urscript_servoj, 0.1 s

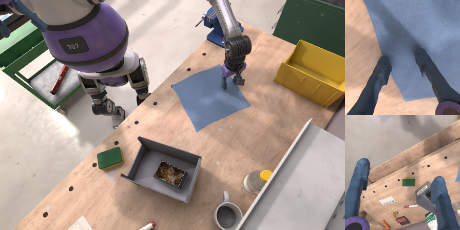R joints 127 5 -83 80 125 -105 81, 375 31 421, 0 0 -100, 0 100 0, 100. L joints 103 88 -122 76 -84 72 8, 376 676 27, 0 0 -100, 35 -94 0, 40. Torso joints 281. Camera 896 475 783, -46 -7 -89, 6 99 -11
servoj([2.2128, 0.0923, -1.4522, 1.3934, 2.1886, -1.8247, 1.4222]) # right
rq_move(0) # right
servoj([1.7999, 1.5278, -2.1322, 1.3210, -1.4746, 1.2484, 0.1350]) # left
rq_move(153) # left
set_torso([0.281])

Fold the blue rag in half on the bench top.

servoj([1.7910, 1.5258, -2.1358, 1.3218, -1.4711, 1.2364, 0.1365]) # left
